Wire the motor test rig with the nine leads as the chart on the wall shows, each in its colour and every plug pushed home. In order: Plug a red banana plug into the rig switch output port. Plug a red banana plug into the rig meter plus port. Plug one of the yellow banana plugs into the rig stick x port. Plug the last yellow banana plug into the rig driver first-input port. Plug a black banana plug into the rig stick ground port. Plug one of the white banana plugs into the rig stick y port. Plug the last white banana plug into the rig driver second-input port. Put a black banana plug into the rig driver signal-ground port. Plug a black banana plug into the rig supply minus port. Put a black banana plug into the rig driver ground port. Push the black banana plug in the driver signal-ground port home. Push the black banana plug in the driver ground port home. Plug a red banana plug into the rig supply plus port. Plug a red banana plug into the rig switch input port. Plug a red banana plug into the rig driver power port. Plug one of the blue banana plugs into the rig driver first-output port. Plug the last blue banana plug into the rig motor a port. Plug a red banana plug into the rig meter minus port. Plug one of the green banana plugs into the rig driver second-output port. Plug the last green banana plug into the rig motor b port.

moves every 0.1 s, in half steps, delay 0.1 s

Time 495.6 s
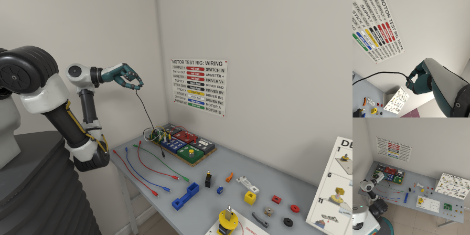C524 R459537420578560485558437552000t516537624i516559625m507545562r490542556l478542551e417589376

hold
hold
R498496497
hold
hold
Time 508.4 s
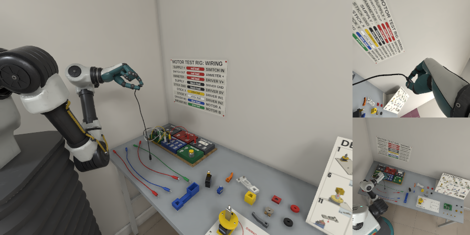C524 R459537420578560485558437552000t515537624i516559625m507545562r490542556l478542551e417589376

hold
hold
hold
hold
hold
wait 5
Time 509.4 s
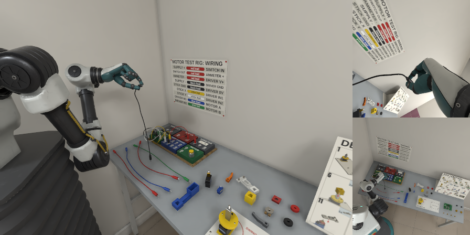C524 R459537420578560485558437552000t515537624i516559625m507545562r490542556l478542551e417589376

hold
hold
hold
Rt503509497i501492498
hold
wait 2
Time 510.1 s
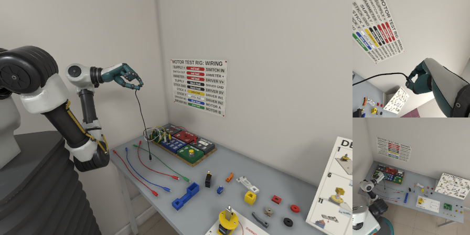C524 R459537420578560485558437552000t517537624i516559626m507545562r490542556l478542551e417589376

hold
hold
hold
hold
Rt500508498
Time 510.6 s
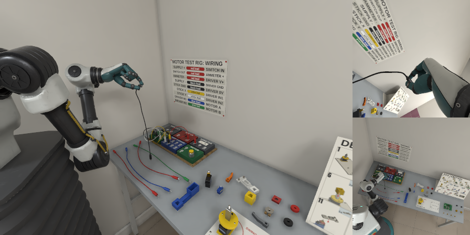C524 R459537420578560485558437552000t517537624i516559626m507545562r490542556l478542551e417589376

hold
hold
hold
hold
hold
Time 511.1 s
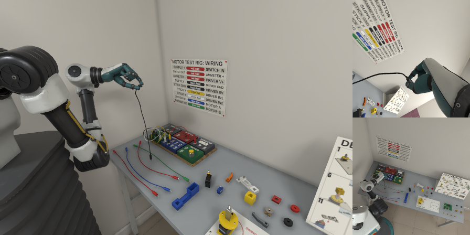C524 R459537420578560485558437552000t516537625i516559626m507545562r490542556l478542551e417589376

hold
hold
hold
hold
hold
